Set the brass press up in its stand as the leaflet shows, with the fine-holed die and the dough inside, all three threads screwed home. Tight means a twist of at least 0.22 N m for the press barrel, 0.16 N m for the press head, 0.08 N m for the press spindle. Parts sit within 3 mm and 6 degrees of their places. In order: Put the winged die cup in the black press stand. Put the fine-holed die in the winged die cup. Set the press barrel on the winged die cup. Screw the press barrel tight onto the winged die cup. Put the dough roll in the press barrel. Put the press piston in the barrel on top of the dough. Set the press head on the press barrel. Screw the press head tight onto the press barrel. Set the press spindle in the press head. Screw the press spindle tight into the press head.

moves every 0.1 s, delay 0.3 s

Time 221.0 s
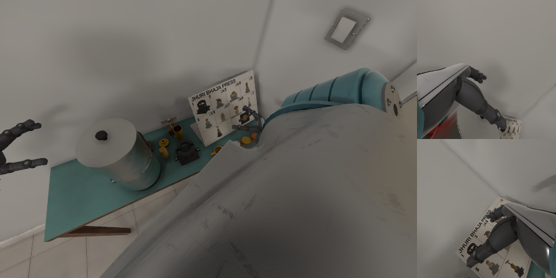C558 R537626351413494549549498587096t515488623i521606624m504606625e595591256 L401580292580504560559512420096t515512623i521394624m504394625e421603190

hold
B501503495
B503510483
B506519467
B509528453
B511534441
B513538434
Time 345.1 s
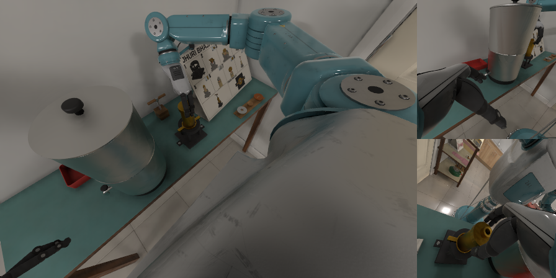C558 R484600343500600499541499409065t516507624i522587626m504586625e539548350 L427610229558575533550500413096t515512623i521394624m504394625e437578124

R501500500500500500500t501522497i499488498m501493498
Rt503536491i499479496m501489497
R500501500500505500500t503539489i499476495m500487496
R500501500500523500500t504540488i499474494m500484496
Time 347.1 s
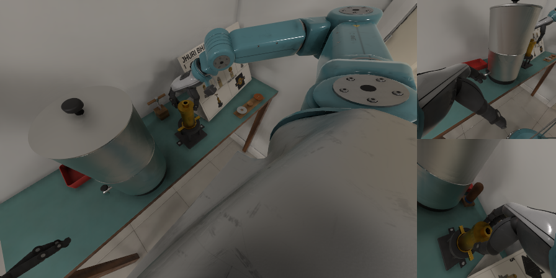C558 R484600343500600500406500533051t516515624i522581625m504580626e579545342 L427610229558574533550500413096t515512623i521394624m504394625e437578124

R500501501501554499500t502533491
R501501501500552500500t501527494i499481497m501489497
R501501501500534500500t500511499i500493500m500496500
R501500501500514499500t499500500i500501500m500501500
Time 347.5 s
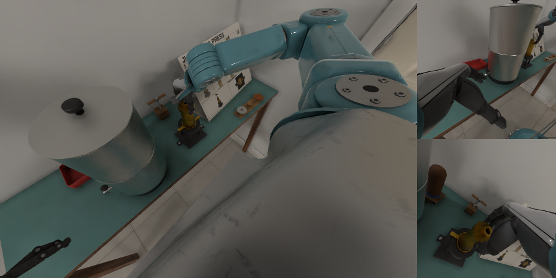C558 R484600343500600501451500587051t516514624i521581625m503580626e567547347 L427610229558575533550500413096t515512623i521394624m504394625e437578124

Rt499500500i500502500m500502500
Rt499500500i500502500m500503500
Rt499499500i500503500m500503500
Rt499496500i500505500m500505500
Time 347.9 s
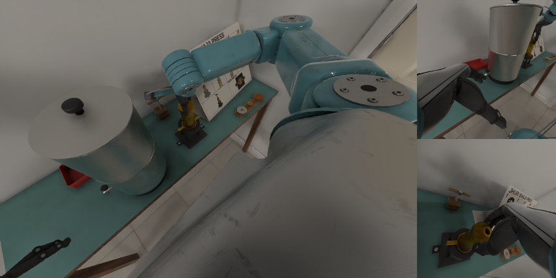C558 R484600343500600501490499599054t517512625i521581625m504580626e552551350 L427610229558575533550500413096t515512623i521394624m504394625e437578124

Rt499490499i500510500m500509500
Ri500507500
Rt499495500i500503500
R500500500500498500500t500499501i500499500
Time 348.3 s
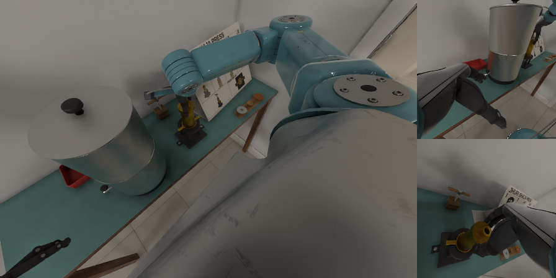C558 R484600343500600501489500599062t516509625i521586626m503585626e552551350 L427609229558575533550500413096t515512623i521394624m504394625e436578124

R500501500500481500500m501500500e520493498
R500501500500461500500t500501500
R501500499500449500500
R501499499500446500500
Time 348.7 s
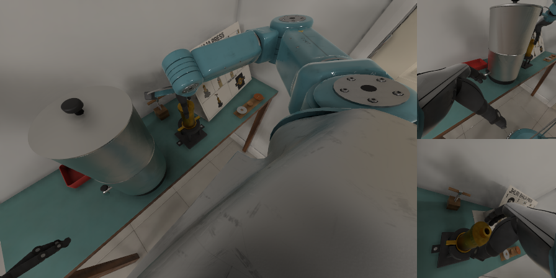C558 R484601343501600500485500599074t515502625i521591626m504591626e552551350 L427610229558574533550500413096t515512623i521394624m504394625e437578124

R500499500500448500500
R500500500499450501500
R500500500499452501500
R500499501499455501500
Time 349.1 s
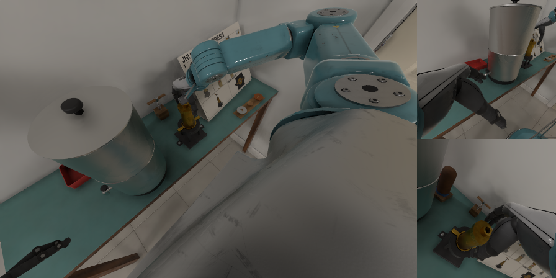C558 R484601343501600501425500566073t515502624i521591626m504591626e571546346 L427609229558574533550500413096t515512623i521394624m504394625e436578124

R499499501500457501500
R499499501500458501500
R500500501500458501500e483499508
R500500500499454500500
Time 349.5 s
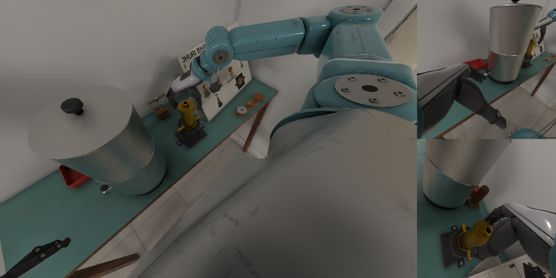C558 R484601343501600500400501505073t515502624i521591626m504591626e579544342 L427609229558574533550500413096t515512623i521394624m504394625e436578124

R499499500500450500500
R499500499500447500500
R500501499500447500500
R500501499500446499500
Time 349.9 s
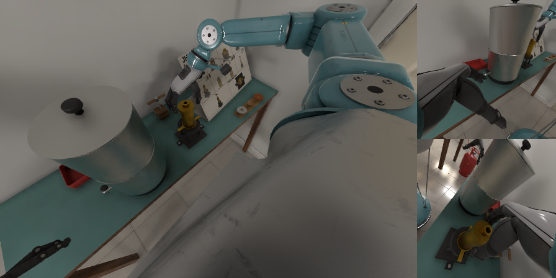C558 R484600343500600500417500444073t515502624i521591626m504591626e573544345 L427609229558575533550500413096t515512623i521394624m504394625e436578124

R500500500500446499500
R500500500500447499500e452501503
R500500500501448499500t500501500m500499500
R500500500501460499500t500507500i500494500m500494500
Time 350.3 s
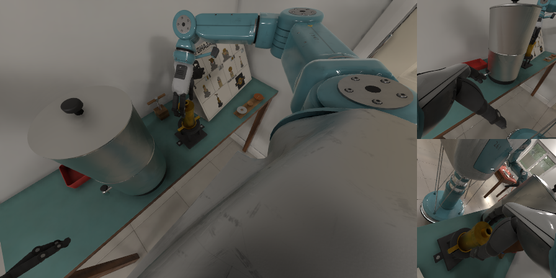C558 R484601343499600500479499402073t515502624i521591626m504591626e556547349 L427609229558575533550500413096t515512623i521394624m504394625e436578124

R500501500501479499500t500512500i500489500m500488500
R500501500501508499500t500512500i500489500m500488500
R501500500501534499500t500511500i500489500m500489500e527498501
R501500500500550500500i499496499m500499499
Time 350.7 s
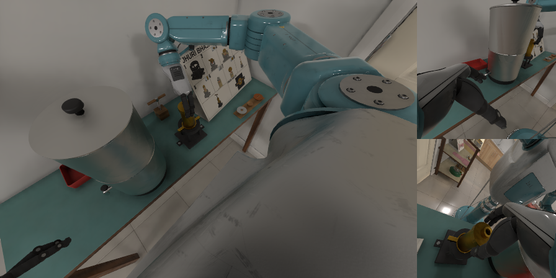C558 R484601343499600499541499409066t515506624i521587626m504587626e538548350 L427610229558575533550500413096t515512623i521394624m504394625e437578124

R501500501500554500500t502524496i499488498m500495498
R501501501500554500500t504538490i499479495m500489496
R500500500500554500500i499477495m500487497e548493492
R500500500500555501500t505539489i499472494m500483496
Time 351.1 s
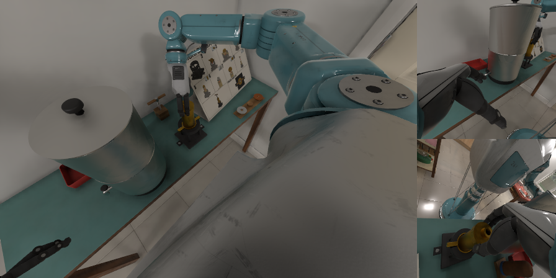C558 R484601343500600500493500400053t514512625i521580625m504581626e546548350 L427610229558574533550500413096t515512623i521394624m504394625e436578124

R500500500500554501500
R501500500500551501500i499473494
R501500501500547501500t504537489i499474494m501485496
R501500501500544501500t503535490i499476495m501485497
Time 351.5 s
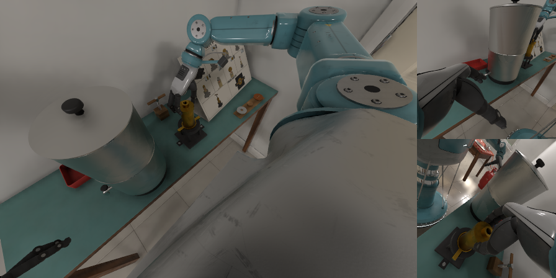C558 R483601343500600500425500434051t515515625i522580625m504580625e566546347 L427610229558574533550500413096t515512623i521394624m504394625e436578124

R501500501500543500500t502533491m501486497
R501501500500543500500t502532492i498477496m500486497
R501501500501545500500i498478496
R501500501501547501500t502531492
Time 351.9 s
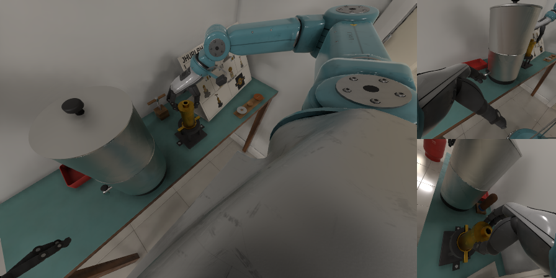C558 R484601343501600500400501494051t516515625i522580625m504580625e578544343 L427610229558574533550500413096t515512623i521394624m504394625e437578124

R501500502501549501500m500487497e477503511
R501500502501551500500
R500500502501553500500
R500501501501554500500
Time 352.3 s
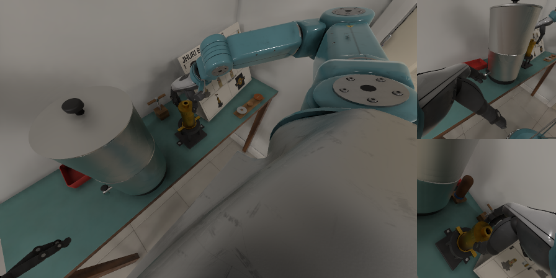C558 R484601343500600500417500555051t516514625i521580625m504580625e577545343 L427610229558575533550500413096t515512623i521394624m504394625e437578124

R501500501501544500500t500518497i499488498m501493499
R501500500501524499500t500502500i500499500m500499500
Rt501500500i500502500m500501500
Rt501500500i500502500m500502500
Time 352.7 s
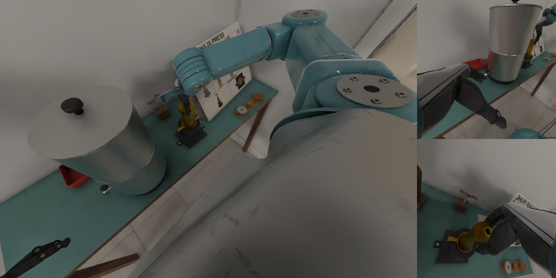C558 R483601343500600500477500597051t517513624i521580625m504579625e558548349 L427609229558575533550500413096t515512623i521394624m504394625e437578124

Rt499500500i500503500m500503500
Rt499499500i500503500m500503500
Rt498492500i500508500m500508500
Rt498489499i500509500m500510500
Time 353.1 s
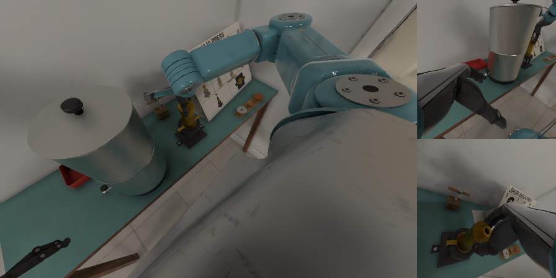C558 R484601343501600501489499599056t518511625i522582625m504581625e551550350 L427609229558575533550500413096t515512623i521394624m504394625e436578124

Rt498493500i500506500m500506500
Rt499498500i500501500
hold
Rt500501500
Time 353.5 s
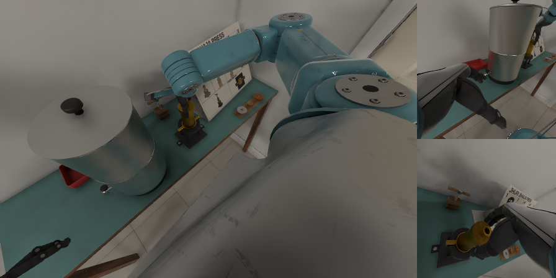C558 R484601343501600501489499599073t516502624i522591625m504590625e551550350 L427609229558575533550500413096t515512623i521394624m504394625e436578124

Rt500501500
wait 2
R500500501499477500500
R500500501499454500500
R502500500500443501500
R501500499500443501500
R500500500500447500500
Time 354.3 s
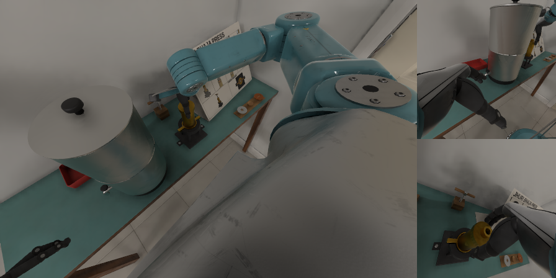C558 R484601343501600500469500595074t515502624i522591625m504591625e555549349 L427609229558574533550500413096t515512623i521394624m504394625e437578124

R500499500500451501500
R500499501499454501500
R500499501499456501500e505495498
R499499501500457501500
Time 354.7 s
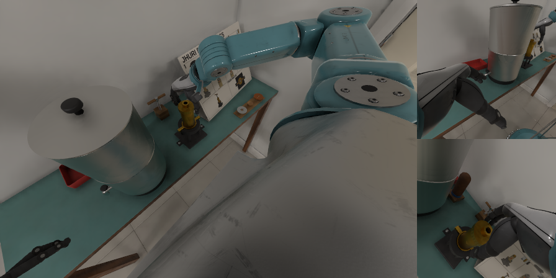C558 R484601343502600501411501545074t515502624i522591625m504591625e576545344 L427609229558574533550500413096t515512623i521394624m504394625e437578124

R499499501500456501500
R500500501500455500500
R499500500499452500500
R499500499499448500500e461503514
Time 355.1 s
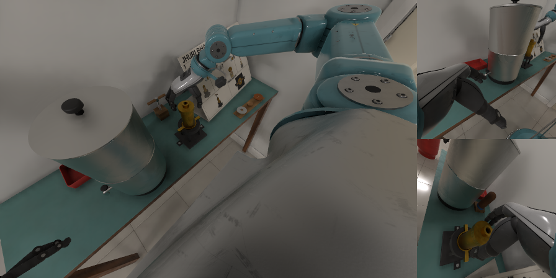C558 R484601343500600501401501484074t515502624i522591625m504591625e578544342 L427610229558575533550500413096t515512623i521394624m504394625e436578124

R500500499500444500500
R500500500500442500500
R500500499500442499500
R500500499500442499500
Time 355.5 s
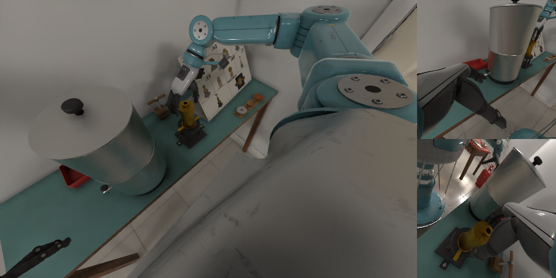C558 R484601343500600500436500423074t515502624i522591625m504591625e567546347 L427610229558575533550500413096t515512623i521394624m504394625e436578124

R500500500501450499500t500504500i500496500m500496500e457500501
R500500500501470499500t500510500i500490500m500490500
R500500501501488499500t500512500i500488500m500488500
Rt500511500i500488500m500488500
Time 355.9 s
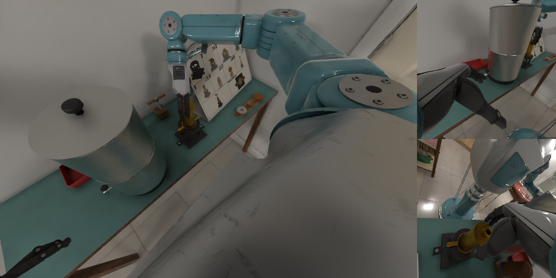C558 R484601343499600499513499401073t515502624i522591625m504591625e547548350 L427610229558575533550500413096t515512623i521394624m504394625e436578124

Rt500504500i500499500m500495500
Rt500510499i499494499m500497499
Rt502525496i499485498m501493498
Rt503538490i499475494m501487496
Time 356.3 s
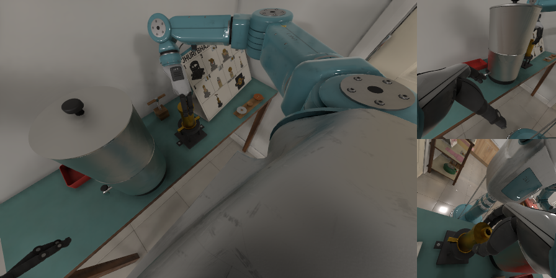C558 R483601343500600499531499405053t515511625i522580626m504579626e540548350 L427610229558575533550500413096t515512623i521394624m504394625e436578124

Rt503538490i499475494
R500500500500507500500t503539489i499472493m500484496
R500500500500525500500
R501500500500541500500e535498500
R501500500500548501500
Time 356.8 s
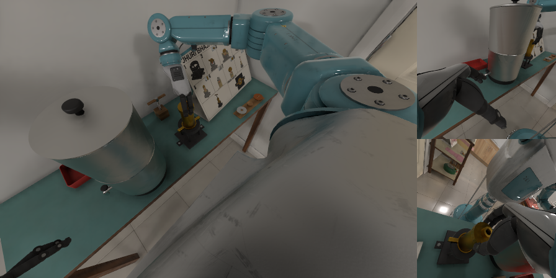C558 R484601343500600500531500405051t515514624i522579625m504580625e540548350 L427610229558575533550500413096t515512623i521394624m504394625e436578124

R500500500500550501500
R500500500500550500500
R500500501500550500500
R501500501500549501500t505539488
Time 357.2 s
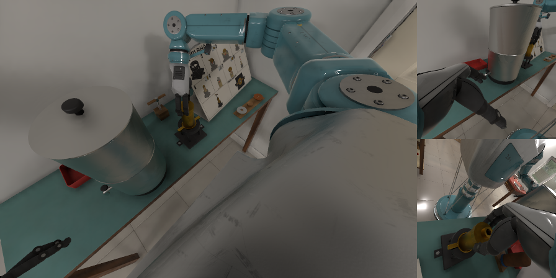C558 R484601343500600500482500402050t514514624i522579625m503579625e552547350 L427610229558574533550500413096t515512623i521394624m504394625e436578124

R501500501500549501500
R501500501500547501500
R501500501500544501500
R501500501500539501500
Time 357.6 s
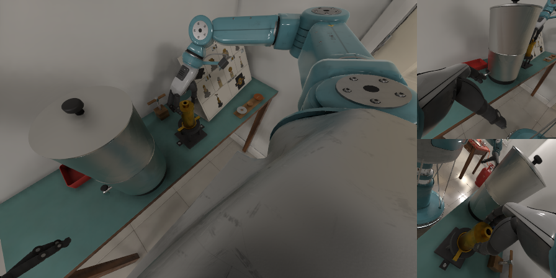C558 R483601343500600500422500437050t514514624i523579625m503579625e569546346 L427610229558574533550500413096t515512623i521394624m504394625e437578124

R501500501500535500500
R501500501500532500500
R501500501501532500500
R501500501501532500500e494497504
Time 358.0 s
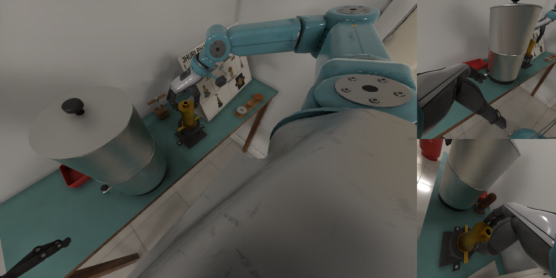C558 R483601343500600500400500495050t515514624i523579625m503579625e579544342 L427610229558574533550500413096t515512623i521394624m504394625e436578124

R501500502501532500500t508539489m501484496
R501500503501532500500
R502500503500532500500t516539489i495474493m500482495
R500500500500491500500
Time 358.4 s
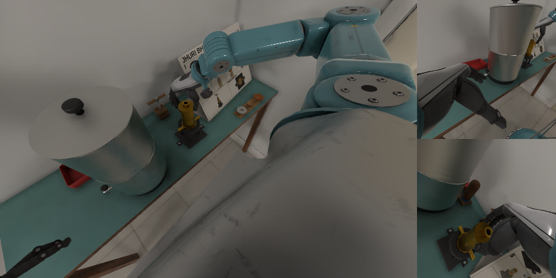C558 R483601342500600500408500539050t511514624i524579625m504580625e578544343 L427610229558575533550500413096t515512623i521394624m504394625e436578124

Rt523539489i495474493
Rm500485496
hold
hold
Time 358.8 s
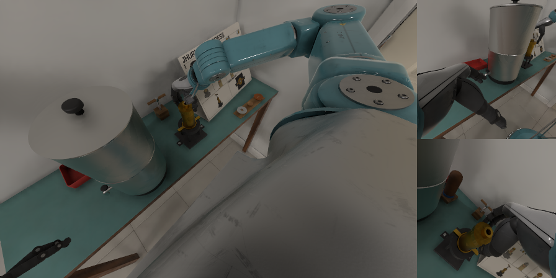C558 R483601342500600500418500558049t506514624i523578625m504579625e575545344 L427610229558574533550500413096t515512623i521394624m504394625e437578124

hold
R500500500500500500500t514540488m501487497
hold
hold
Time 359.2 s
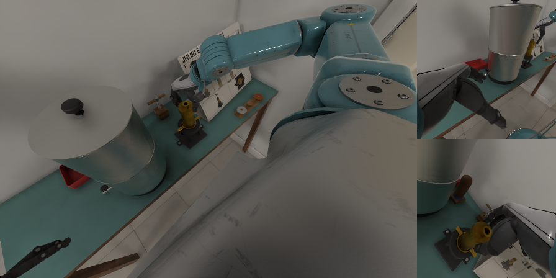C558 R483601342500600501413499549050t512513624i522579625m503578625e577544343 L427610229558575533550500413096t515512623i521394624m504394625e436578124

hold
R500500500500500500500
hold
hold
hold
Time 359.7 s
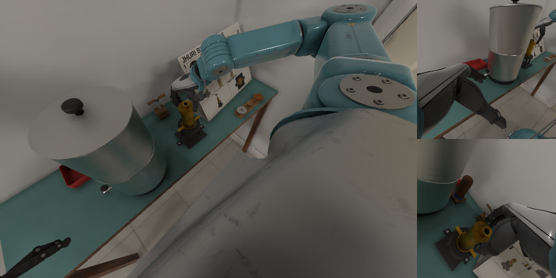C558 R483601343500600501412500548050t513513624i522579625m503577625e577544343 L427610229558575533550500413096t515512623i521394624m504394625e436578124

R500500500500500500500
Rt513540488m501488497
hold
hold
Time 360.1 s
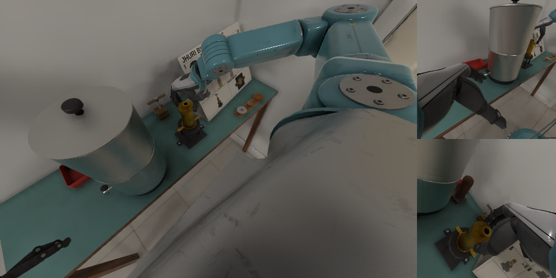C558 R484601343500600501411500546050t514513624i522579625m503577625e577544343 L427610229558575533550500413096t515512623i521394624m504394625e436578124

Rt511536491i498475494m501490497
Rt506517498i498489499m500495499
Rt500499500i500501500m500501500
hold
Rt501499500i500502500m500502500
Rt501499500i500502500m500502500
Rt501497500i500503500m500504500
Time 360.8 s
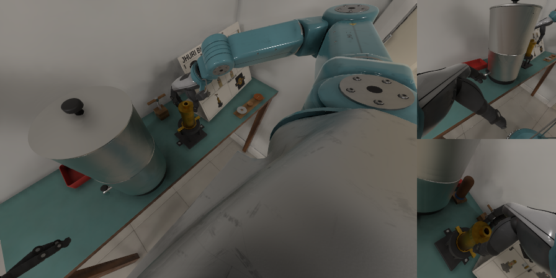C558 R484601343500600500411500546053t514511625i522580625m503578625e578544343 L427610229558575533550500413096t515512623i521394624m504394625e436578124

Rt501492499i499509500m501510500
Rt501489500i499513500m501514500
Rt500493500i499510500m501510500
Ri499503500m500504500
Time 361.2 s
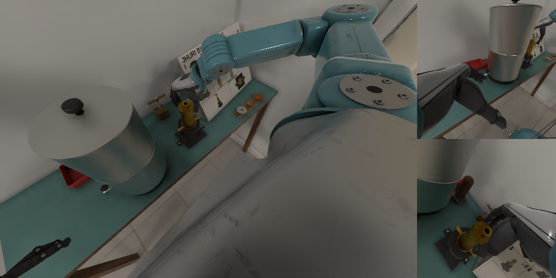C558 R484601343500600500411500547059t515509625i522584625m503582625e577544343 L427610229558575533550500413096t515512623i521394624m504394625e436578124

Ri500498500
Rt500501500i500498500
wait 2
R499489499500505500500
R498478498
R499473498
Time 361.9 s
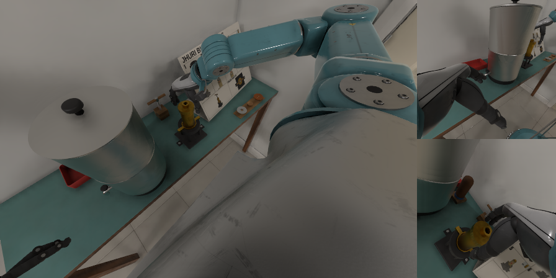C558 R484601343500600501412500547078t515500624i521593626m504593625e577544343 L427610229558575533550500413096t515512623i521394624m504394625e436578124

R500476499
R500485500
hold
R500499500
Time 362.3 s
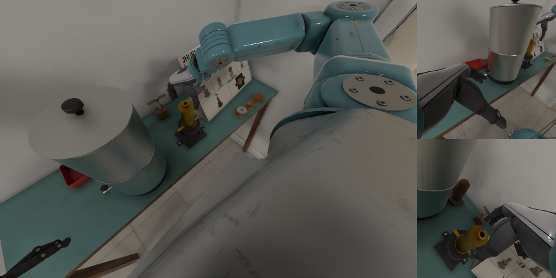C558 R483594342500600501414499550077t515501624i521593626m504593625e577543343 L427610229558574533550500413096t515512623i521394624m504394625e436578124

hold
hold
Rm500499500
Rt500497500i498504500m500486497
Rt500492500i496508500m501467484
